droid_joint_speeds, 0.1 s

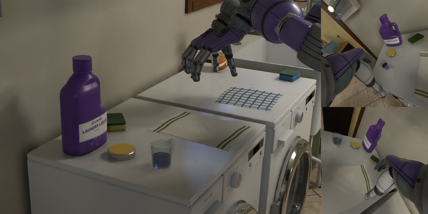R joints -26 84 72 128 76 -73 35, 428 -362 1042, 2 0 -100, 100 -1 2, 83, tips 15 -1 125, 21 95 126, 4 97 125, -12 97 122. L joints 135 14 -81 100 -109 97 -97, 506 -55 1119, 0 0 -100, -100 0 0, 96, tips 15 12 123, 21 -106 124, 4 -106 125, -13 -107 122. Torso joints 402. Camera 1045 1272 1545, -26 -90 -35, -96 27 1

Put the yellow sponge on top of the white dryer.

[-0.18, 0.59, -0.35, -0.62, -0.20, 0.60, 0.17, 0.13, 0.000, 0.000, 0.000, 0.000, 0.001, 0.012, 0.000, 0.000, 0.000, 0.000, 0.000, 0.000, 0.00, 0.00, 0.00, 0.00, 0.00, 0.00, 0.00, 0.00, 0.000, 0.000, 0.000, 0.000, 0.000, 0.000, 0.000, 0.000, 0.000, 0.000, 0.000, 0.000, 0.000]
